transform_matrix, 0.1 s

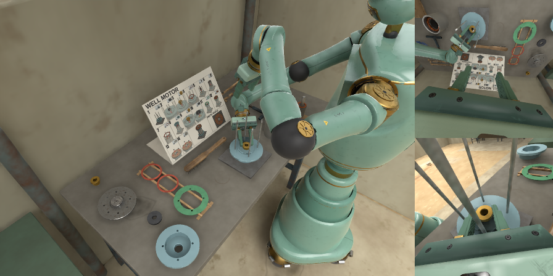R 405 137 88, -47 77 -44, 85 52 0, 36. L 407 240 433, 31 -15 -94, 42 91 -1, 55. Base. Camera 182 960 952, 32 -63 -70, -90 -44 -1
right matrix: -0.228 0.854 -0.468 0.405 0.372 0.520 0.769 0.137 0.900 0.001 -0.436 0.088; gripper: 0.036
left matrix: -0.850 0.424 0.312 0.407 0.396 0.906 -0.151 0.240 -0.347 -0.005 -0.938 0.433; gripper: 0.055
base: 0.000 0.000 0.000

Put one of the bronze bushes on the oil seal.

right matrix: -0.227 0.854 -0.468 0.405 0.372 0.520 0.769 0.136 0.900 0.001 -0.436 0.088; gripper: 0.027
left matrix: -0.850 0.424 0.312 0.407 0.396 0.906 -0.151 0.239 -0.347 -0.005 -0.938 0.433
